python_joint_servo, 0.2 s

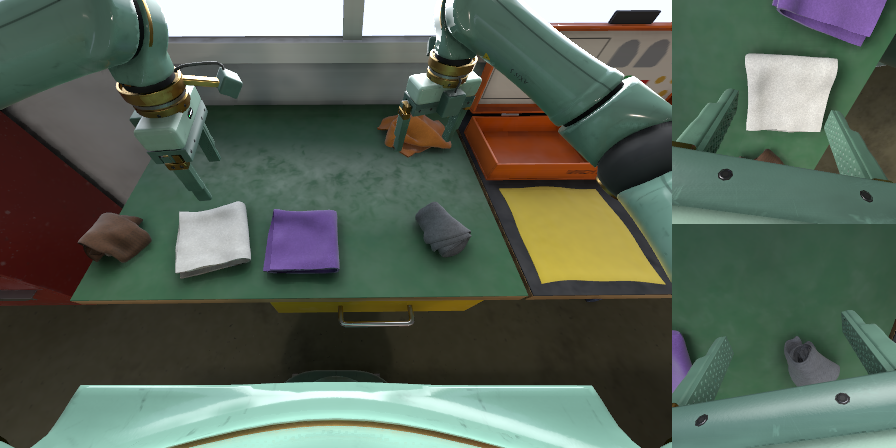R joints 88 27 -64 79 127 -137 84, 583 -178 957, 0 0 -100, 27 -96 0, 100. L joints 100 49 -78 114 138 -124 25, 461 215 983, 0 0 -100, -99 -11 0, 80. Torso joints 259. Base. Head 0 57. Camera 170 1 1279, 54 0 -84, 0 -100 0
right.servo_j([1.544, 0.477, -1.114, 1.384, 2.210, -2.397, 1.457])
right.gripper.move(0.100)
left.servo_j([1.748, 0.860, -1.369, 1.987, 2.402, -2.172, 0.428])
left.gripper.move(0.080)
torso.move(0.259)
base.move(0.000, 0.000, 0.000)
head.move(0.001, 0.999)

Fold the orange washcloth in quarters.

right.servo_j([1.544, 0.475, -1.114, 1.380, 2.210, -2.397, 1.456])
left.servo_j([1.747, 0.860, -1.368, 1.984, 2.402, -2.173, 0.426])
base.move(0.016, -0.003, -0.002)
head.move(0.004, 0.997)
